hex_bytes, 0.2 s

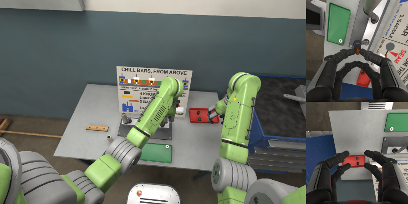R 318 622 332, 0 100 0, -100 0 8, 35, tips 18 -26 146, 18 26 146, -18 26 146, -18 -25 146. L 73 683 370, 0 100 0, -18 0 98, 7, tips 18 12 145, 18 -11 145, -18 -4 146, -18 5 145. Base. Head 5 55. Camera 1664, 0 82 57, 100 0 0

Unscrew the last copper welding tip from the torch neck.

800800800800800800B7A80080080080080080080080080080080080080881A7FC804800623FFF800800800800800800800800800800800800800800800800800
